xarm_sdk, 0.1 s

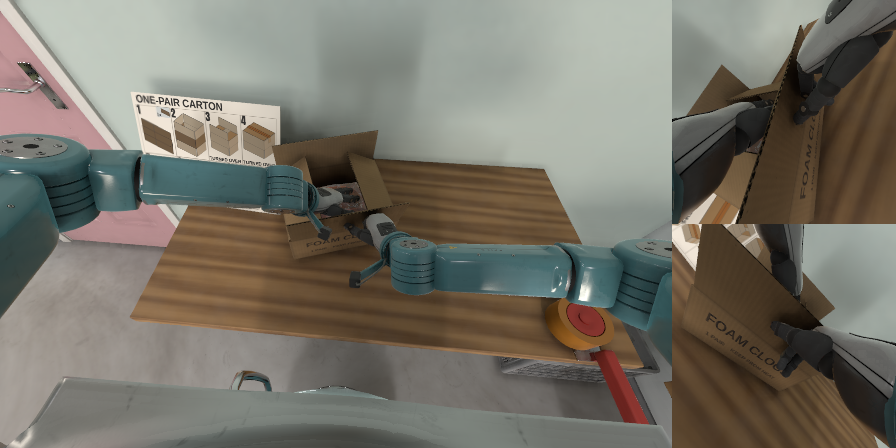R 448 -55 922, 21 4 -98, 96 19 21, 0, tips 69 87 88, 22 59 116, 5 61 123. L 484 50 933, -4 1 -100, -87 50 4, 47, tips 68 -88 87, 34 -143 97, 6 -157 98. Base. Head 4 54. Camera 110 5 1461, 59 4 -81, 7 -100 0
right.set_servo_cartesian([447.7, -54.6, 922.3, 167.8, 0.0, 101.0])
right.set_gripper_position(0)
right.move_thumb(68.7, 86.6, 87.8)
right.move_index(22.3, 59.2, 116.0)
right.move_middle(5.5, 60.7, 123.3)
left.set_servo_cartesian([484.1, 49.5, 933.5, 177.8, -0.5, -120.0])
left.set_gripper_position(415)
left.move_thumb(68.4, -88.4, 86.8)
left.move_index(33.7, -143.4, 96.7)
left.move_middle(5.6, -157.1, 97.6)
base.move(0.0, 0.0, 0.0)
head.move(4.0, 54.0)

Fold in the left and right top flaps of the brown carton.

right.set_servo_cartesian([445.8, -60.8, 969.3, 168.8, -0.1, 100.5])
right.move_thumb(67.8, 88.6, 86.6)
right.move_middle(5.5, 61.7, 123.5)
left.set_servo_cartesian([480.4, 51.2, 973.5, 179.1, 0.3, -116.0])
left.set_gripper_position(432)
left.move_thumb(69.3, -86.6, 87.5)
left.move_index(34.0, -145.8, 93.0)
left.move_middle(5.6, -157.3, 97.7)
head.move(3.9, 54.0)
